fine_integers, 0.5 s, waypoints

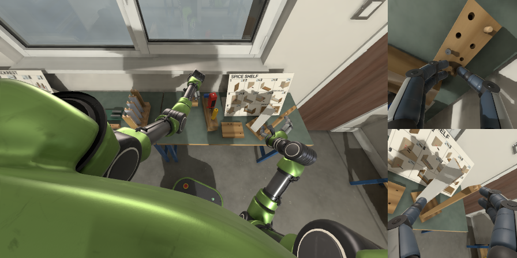R 567 -222 252, 95 1 -32, 26 -62 74, 100, tips 0 -59 146, 12 58 146, -12 57 146. L 732 291 65, 1 -11 -99, 61 79 -8, 15, tips 0 17 145, 12 -15 146, -12 -16 147. Base. Camera 93 26 831, 43 19 -88, 40 -92 0
56747,-22217,25216,19845,9755,14257,9962,0,-5907,14556,1152,5785,14648,-1152,5743,14635,73235,29108,6456,9893,29350,-1599,1500,0,1685,14542,1152,-1488,14618,-1151,-1562,14670,0,0,0

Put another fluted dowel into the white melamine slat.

56749,-22201,25195,19846,9757,14254,9998,0,-5931,14552,1152,5818,14643,-1151,5777,14630,73191,29124,6183,9890,29363,-1625,557,0,1206,14524,1152,-1088,14618,-1151,-1062,14670,-2,7,3
